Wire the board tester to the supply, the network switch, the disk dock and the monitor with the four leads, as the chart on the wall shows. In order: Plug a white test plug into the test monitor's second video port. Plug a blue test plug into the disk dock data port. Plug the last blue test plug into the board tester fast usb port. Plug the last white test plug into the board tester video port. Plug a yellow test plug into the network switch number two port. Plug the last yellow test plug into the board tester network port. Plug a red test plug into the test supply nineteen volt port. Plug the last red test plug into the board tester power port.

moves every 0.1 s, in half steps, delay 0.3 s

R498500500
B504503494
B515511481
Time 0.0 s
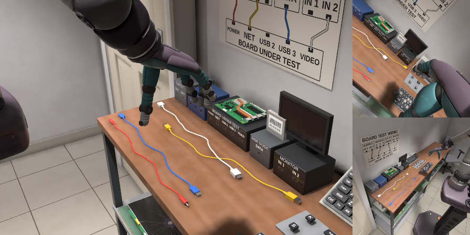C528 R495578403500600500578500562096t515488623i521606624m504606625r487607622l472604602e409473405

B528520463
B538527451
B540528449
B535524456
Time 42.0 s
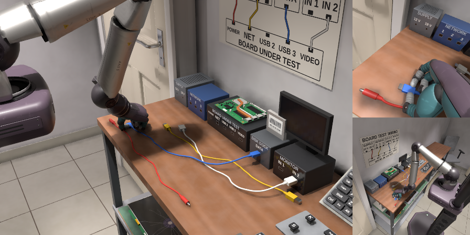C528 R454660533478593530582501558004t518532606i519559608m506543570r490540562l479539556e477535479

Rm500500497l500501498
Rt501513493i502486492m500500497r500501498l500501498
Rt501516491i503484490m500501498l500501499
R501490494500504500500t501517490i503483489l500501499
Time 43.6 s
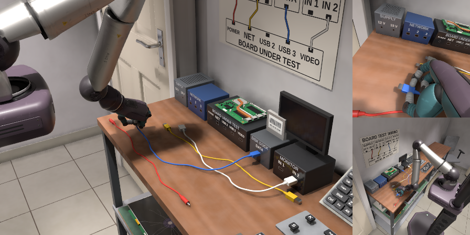C528 R460653524492593537598499522004t518533607i519559609m506545562r490543555l478542550e476530478

R570496445500556498500
R574496446498556498500e513500466
R575498444498556498500e513500466
R577500444498554498500
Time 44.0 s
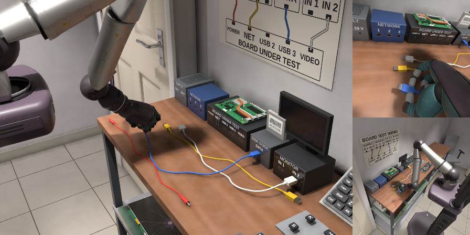C528 R469652516503592538600499494004t518533607i521559609m506545563r490543555l478542550e478530475

R581502445500554498500
R587502446500554498500
R588500449500554500500
R592500451498554500500
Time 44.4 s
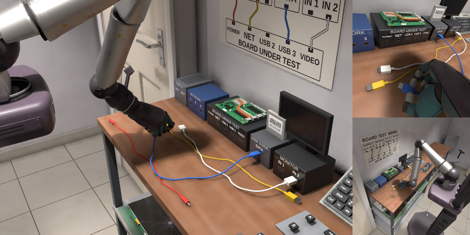C528 R481652508515593535594498465004t518533607i519559609m506545563r490543555l478542550e480530470

R590500457498554500500
R597502465498554500500
R604504472498554500500e512520482
R607506485498548500500e513528486
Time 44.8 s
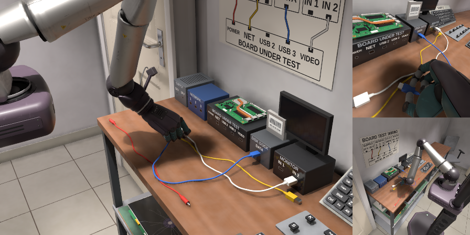C528 R495652500525592529580498440004t518533607i519559609m506545563r490543555l478542550e481529465

R603506495500540498500
R587506506500530498500
R569504510500520500500
R551504512500512500500
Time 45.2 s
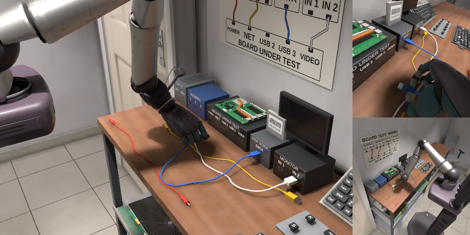C528 R511653495532593520561497421004t518533607i519559609m506545563r490543555l478542550e483531462

R535504509
R521502506
hold
hold
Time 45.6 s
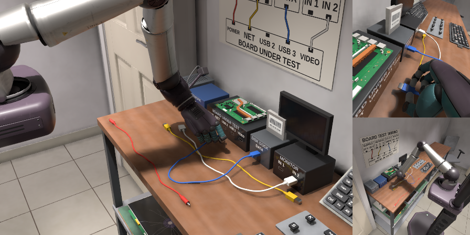C528 R523654496534593516549496413004t518533607i519559609m506545563r490543555l478542550e484536462

R500500498
hold
hold
R504494501500502502500
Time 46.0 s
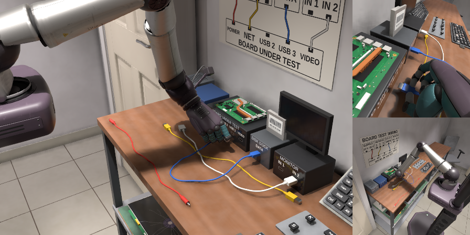C528 R526654497535593515548497413004t518533607i519559609m506545563r490543555l478542550e484537462

R507490506501504506500
R507488506
R505492503501504504500
hold
Rt502510495
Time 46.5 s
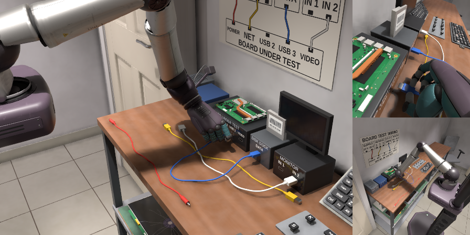C528 R526654498533593515547497412004t518533607i519559609m506545563r490543555l478542550e484537462

hold
hold
hold
R502500500500496500500
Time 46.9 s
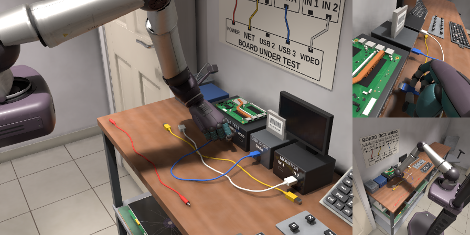C528 R527653498532593515546498411004t519533607i519559609m506545563r490543555l478542550e484536462

R504500503500494500500
R508502502
R508500502
R506498501
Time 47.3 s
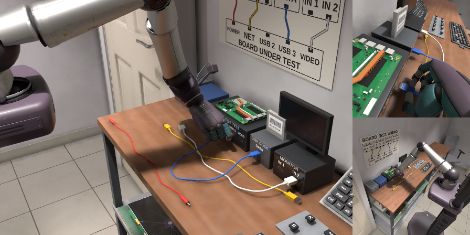C528 R527653498532593515547498412004t519533607i519559608m506545563r490543555l478542550e484536462

R504496503
hold
Rt501511494i501488493
R504496503t502513493i502486491
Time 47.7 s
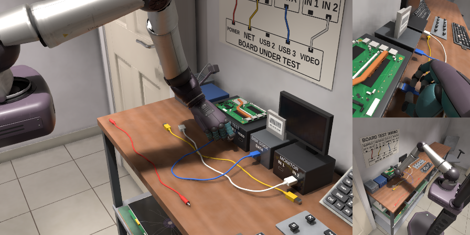C528 R528653499532593516548498413004t519533607i519559608m506545563r490543555l478542550e484537462

R505498503500502500500t501513493i502487492m500500499
R509498504500504498500i503487492
R511500508t501516492i503485491
R514500511500506498500t502518490i504483489
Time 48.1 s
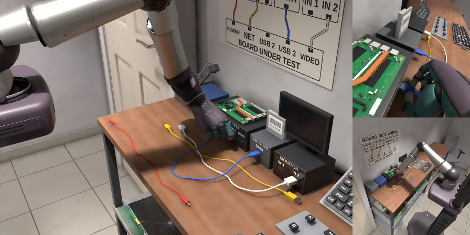C528 R529653499532594516549498413004t520532607i518558608m506545563r490543555l478542550e484537462

R516500513500506500500t502520489i504481487
R516498513t503521487i504479485m500500501
Ri505479485
hold
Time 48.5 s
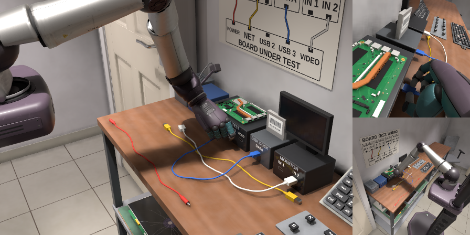C528 R530653500533593515546498411004t518533606i518559608m506545562r490543555l478542550e484538463

Rt504521488
hold
hold
R502498502500496500500
R498500500500494500500
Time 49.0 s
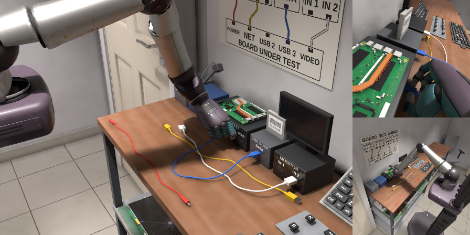C528 R531653500533594514545498411004t518533606i518559608m506545563r490543555l478542550e484539464

R493498496500492500500
R489498494500492500500
R489496494
hold
hold
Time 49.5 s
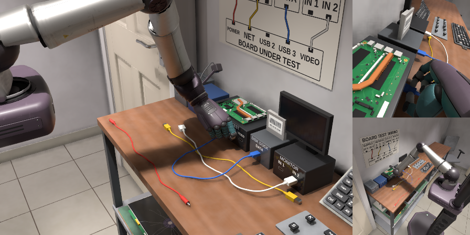C528 R530653500532593515547498412004t518533606i518559608m506545563r490543555l478542550e484538463

hold
hold
R495498497t500511494i502488493
R495496497t499500500i500499500
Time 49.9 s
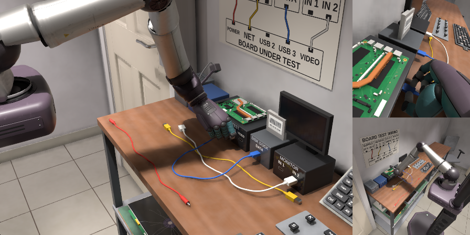C528 R530653500532593515549498413004t520533607i518559608m506545563r490543555l478542550e484537463

R491484496502498500500t500498500i500502500
R485468495502496500500t500496500i499504500
R471452500502490498500t499491499i499511499m500499503r500499502l500499501
R460442508500480498500t498493500m500499507r500496504l501498505
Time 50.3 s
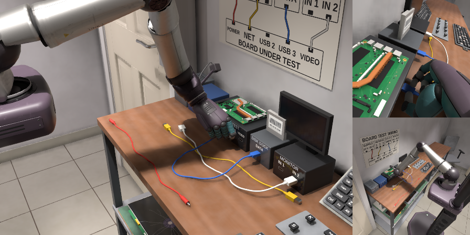C528 R530653500532594515549498413005t520532607i518559609m506545563r490543555l478542550e484537463

R447448518500468498500i500506499m500498507r500499505l500499504
R440458522502460498500t498500500m500499507r500499503l501498504
R438472524502454498500i500499500m500500505r500500506l500499504e486458487
R438482522502450498500l501499504
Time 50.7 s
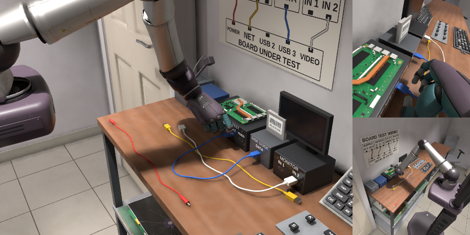C528 R525646500531593518554498416018t519524607i517569608m506544568r490541558l478540553e483531461

R443488521502448498500l500500504
R447494522502448498500r500500502
R450494522504448499500
R452496525504448501500
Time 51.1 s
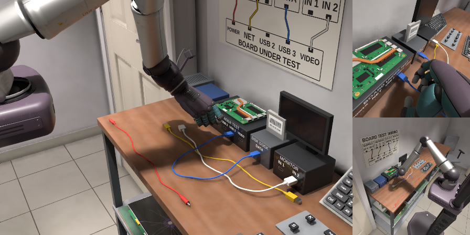C528 R516642505527593526572498431017t517525607i517569608m506544574r490540564l479539558e480524459

R454494525504448501500
R456496526504448501500
R457498522504448501500
R457500520504448501500
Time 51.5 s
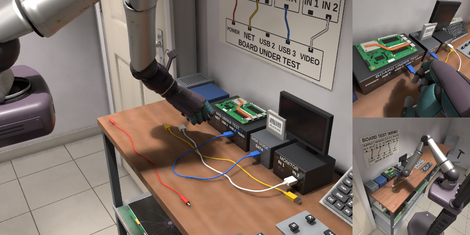C528 R509641509519592534588499453017t517525607i517569608m506544574r490540566l478539560e479520458

R460500518502448500500e507502465
R463500519502448498500e508504463
R464502517504448501500
R466504516504448501500
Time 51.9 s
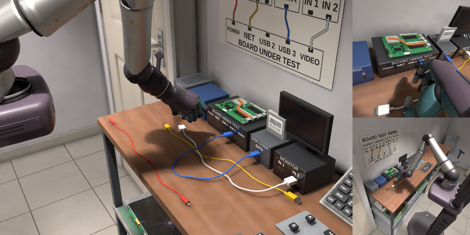C528 R502641513509592539598499479017t517525607i517569608m506544574r490540566l478539560e479518455

R469506512504452501500
R473506511504458501500
R478506510502468500500
R484504509502476500500
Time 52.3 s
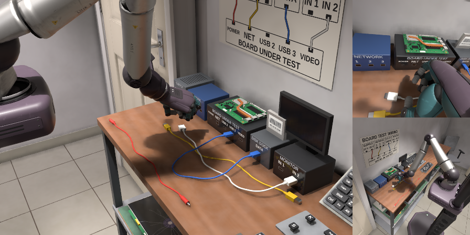C528 R497642516498591541600500506017t517525607i517569608m506544574r490540566l478539560e480519449

R489502506
hold
hold
hold
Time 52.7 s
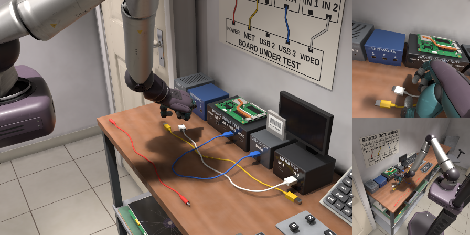C528 R493643518491591541597500523017t517525607i517569608m506544574r490540566l478539560e481521445

hold
Rt500499501i500501502
Rt500494508i498508510
Rt500482516i497522516
Rt501471516i499529513
Rt499470508i500524506
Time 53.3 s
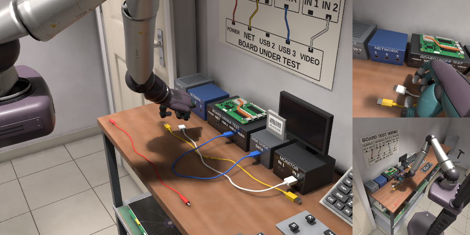C528 R493643518490591541597500525017t517525607i517569608m506544574r490540566l478539560e481521444

Rt499481501
Rt497491498i500506499
Rt498497499
hold
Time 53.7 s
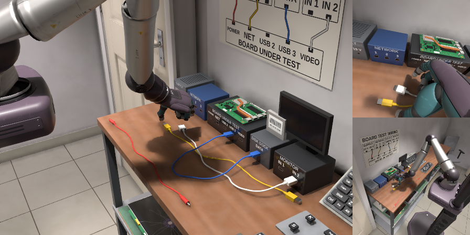C528 R493643518490591541597500525060t518497625i515599625m506544574r490540566l478539560e481521444

hold
R508514512500498500500t500504501i500498501
R518532522500496500500t500516501i500489501
R523548529500494500500t500516501i500489501
R523556525t500513500i500487500
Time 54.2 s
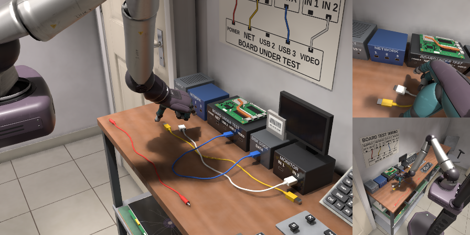C528 R493643518490591541597500525071t515488623i515605624m506544574r490540566l478539560e481521444

R517552518500496500500t500512500i500488500
R511546508t500514500i500487500
R504534503t500515500i500487500
R500526500t500511500i500488500
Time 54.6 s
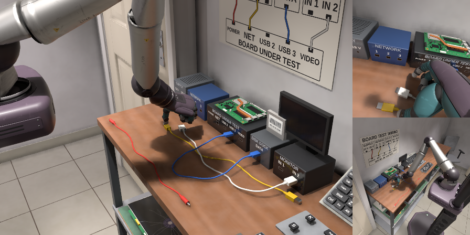C528 R496649522488591541596500527049t515504624i515593625m506544574r490540566l478539560e484527447

R498518500t500505500
R500512500t501507499i501491499m500500499r500500499l501500499
R500508500t500501500i500496500m500500501r500500501l501500500
Rt500503500i500497500m500500501
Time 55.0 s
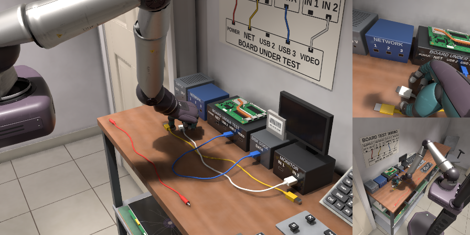C528 R497655523488591541596500528025t515520624i515576625m506544574r490540566l478539560e486534448

Rt500509499i501492499m499500500r499500500l500500499
Rt501524493i503477493m500500497r500500497l500500498
Rt502537486i505467486
Rt498496501i499508502m500500501r500500501l500500501
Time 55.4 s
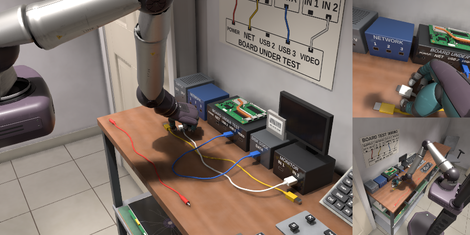C528 R497656523488591541596500528019t516522624i515569625m506543574r490540566l479539560e486535448

Rt497492502i498511503
Rt498501500i499500500m500500502r500500501l500500501
R496502497t500516495i502484495m500500498r500500498l500501498
R496502497t502530488i505471487m500500497r500500497l501500497
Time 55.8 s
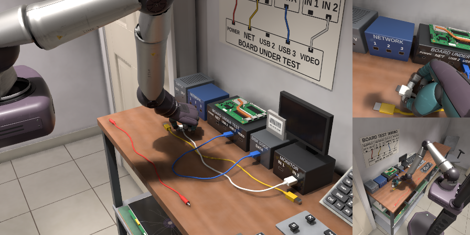C528 R497656523488591541596500528006t517531623i517561623m506543572r490540564l479539558e486535448

R498500498t502531487i505472487m500500497r500500497l501501497
Rt502531487m500500497r500500497l501501498
Rm500500497r500500497l501500498
Ri505473487m500500497r500500497l500500498
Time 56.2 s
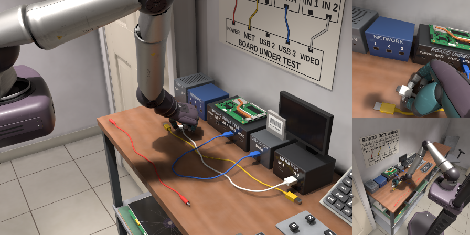C528 R497656523488591541596500528006t517531623i516560624m506543572r490540564l478540558e486535448

Rm500500497r500500497l500500498
hold
Rm500500497r500501497l500501498
hold
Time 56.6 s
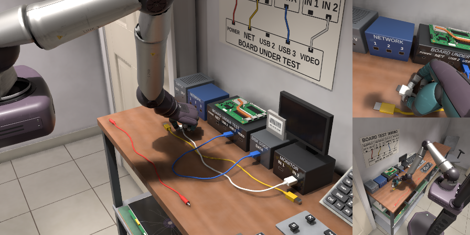C528 R497656523488591541596500528005t517532623i516560624m506544568r490540561l479540555e486535448

R498494498
R499478496500504500500m500501498r500501499l500501498
R502460492500508500500t501529487
R503438486500518500500t501521492i503480492m500501498
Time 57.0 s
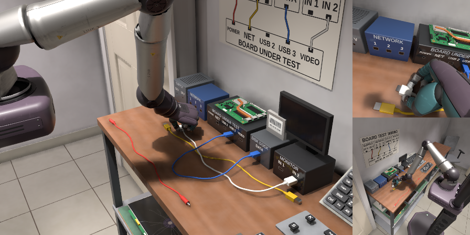C528 R497656523488591541596500528005t517532623i517561624m506544565r490541557l478541552e486535448

R504424478500528500500t500513496i501488496m500501498r499501499
R508416469500538498500t501512497i500489497
R514416462500546498500i500488496r499501499
R519424457500550498500t503515495i502486495m500500501
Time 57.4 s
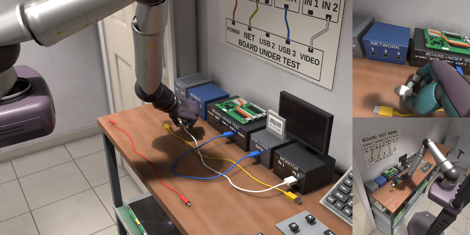C528 R498650522490591541597500523006t516532623i518561624m506545563r490542556l478542551e485530448

R524434454500554500500t503518494i503482493r500501500
R528450451500554500500t503521492i503479491e472452508
R532464445500554500500t503525490i504476489
R536474442498554500500t503526489i505475489
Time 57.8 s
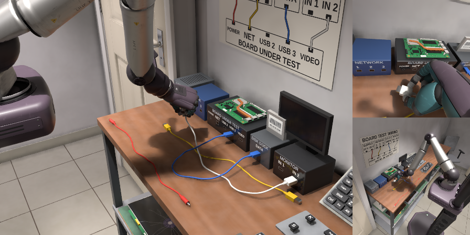C528 R500638516501590543600499500006t516532623i516562625m506545562r489543556l478542550e479517450

R541480441498554500500t502518494i503483494
R544484444498556498500t502511496i502489496m500500499r500500499
R544488444498556498500
R544494444498556498500t501512496i502488496
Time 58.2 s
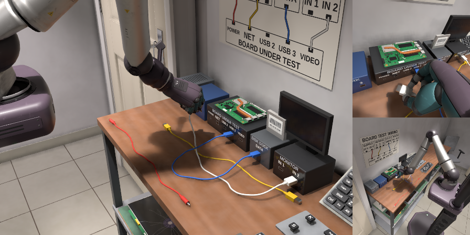C528 R506633508512590541596500472006t516532623i516561624m507545562r490543556l478542550e475511450

R547500442500554500500m500500501
R547508442500554500500
R545518442500554500500e518530502
R543534441498554500500e525546505
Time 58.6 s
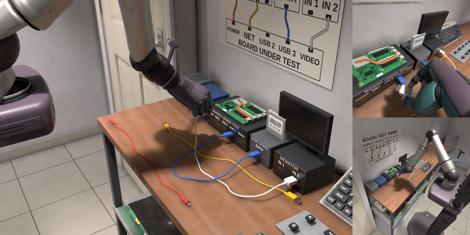C528 R513631500525590535584498445007t517532623i516561624m507545562r490543555l478542550e474509452

R539552447498552500500
R539568459498544500500
R538574475498536500500
R535568489498524500500
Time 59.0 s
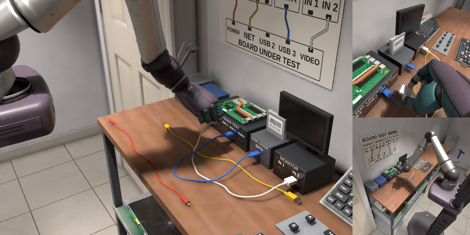C528 R521634491533591527565499424007t517532623i516562624m507545563r490543555l478542550e476512452

R531556498
R522540501500506498500
R516526501
hold
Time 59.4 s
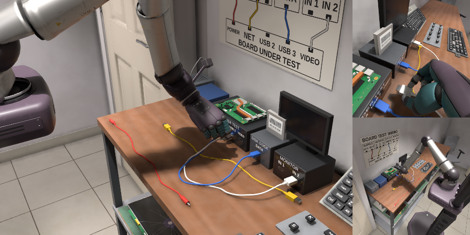C528 R527645487537591519550498413007t517532623i516562624m507545563r490543555l478542550e481523455

R504506501
hold
hold
hold
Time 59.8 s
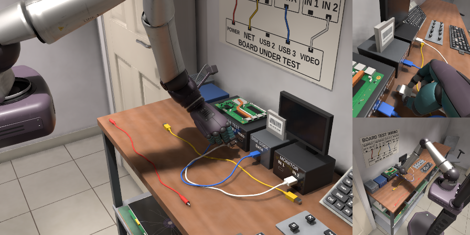C528 R529649487538590519548498412007t517532623i516562624m507545563r490543555l478542550e483529457

R505500507498504498500
R510500512497506495500
R509500514
hold
hold
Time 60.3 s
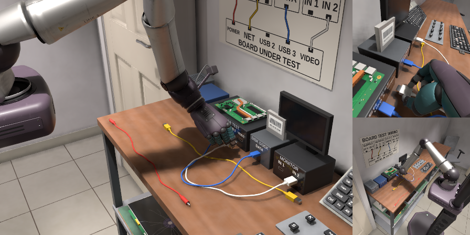C528 R530650487539590519548497412007t517532623i516562624m507545563r490543555l478542550e483529457

Rt499512496
hold
hold
R502498498500504500500
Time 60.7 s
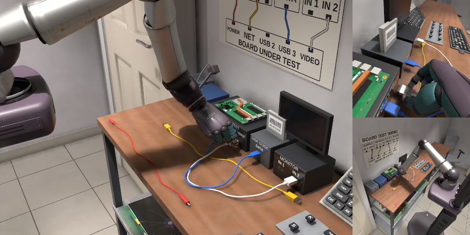C528 R531650489541590516546495411007t517532623i516562624m507545563r490543555l478542550e483531460

R504498501500506500500
R508496502500506500500
R507498504
hold
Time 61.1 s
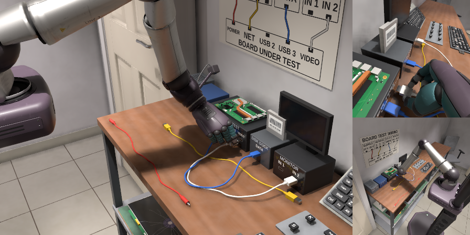C528 R531650489541590516546495411007t516532623i516562624m507545563r490543555l478542550e483531460

R504500501500502498500t502512497
R502498500
R502496500
R502496500
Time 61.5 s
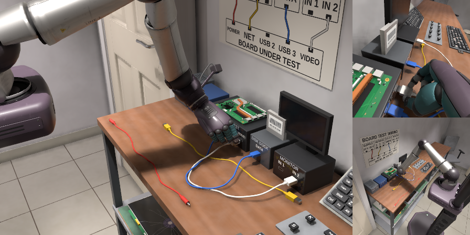C528 R533649490541590515543495410007t515532623i516562624m507545563r490543555l478542550e483532460

R502498500t502516495i502485495
R502500500t503519493i503481493
Rt503522491i504478491
R504500501t504525490i505475489
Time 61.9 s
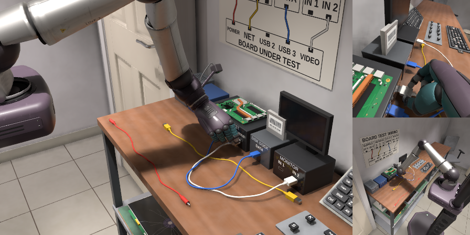C528 R533649490542590515543495410007t516532624i516562624m507545563r490543555l478542550e483532461

R505498503500502500500t504527488i505472487
R509498506t505529487i506471486
R511498508500504500500
hold
